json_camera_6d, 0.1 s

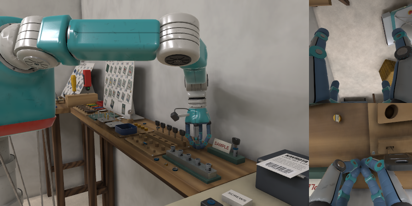R 148 140 843, 5 99 9, 34 -11 93, 5, tips 0 -9 123, 9 0 123, 0 9 123, -9 0 123. L -712 -164 1263, 0 98 18, 96 5 -26, 126, tips 0 73 123, 73 0 123, 0 -73 123, -73 0 123. Base. Camera 294, 0 -98 -18
{"right": {"position": [0.148, 0.140, 0.843], "rotation": [-0.939, 0.019, 0.344, 0.340, -0.107, 0.934], "gripper": 0.005, "thumb": [0.000, -0.009, 0.123], "index": [0.009, 0.000, 0.123], "middle": [0.000, 0.009, 0.123], "ring": [-0.009, 0.000, 0.123]}, "left": {"position": [-0.712, -0.164, 1.263], "rotation": [0.263, -0.169, 0.950, 0.965, 0.047, -0.259], "gripper": 0.126, "thumb": [0.000, 0.073, 0.123], "index": [0.073, 0.000, 0.123], "middle": [0.000, -0.073, 0.123], "ring": [-0.073, 0.000, 0.123]}, "base": [0.000, 0.000, 0.000]}

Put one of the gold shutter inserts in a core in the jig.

{"right": {"position": [0.148, 0.140, 0.842], "rotation": [-0.939, 0.019, 0.344, 0.340, -0.104, 0.935], "gripper": 0.001, "thumb": [0.000, -0.008, 0.123], "index": [0.008, 0.000, 0.123], "middle": [0.000, 0.006, 0.122], "ring": [-0.008, 0.000, 0.123]}, "left": {"position": [-0.712, -0.164, 1.263], "rotation": [0.263, -0.169, 0.950, 0.965, 0.047, -0.259], "gripper": 0.126, "thumb": [0.000, 0.073, 0.123], "index": [0.072, 0.000, 0.123], "middle": [0.000, -0.073, 0.123], "ring": [-0.073, 0.000, 0.123]}, "base": [0.000, 0.000, 0.000]}
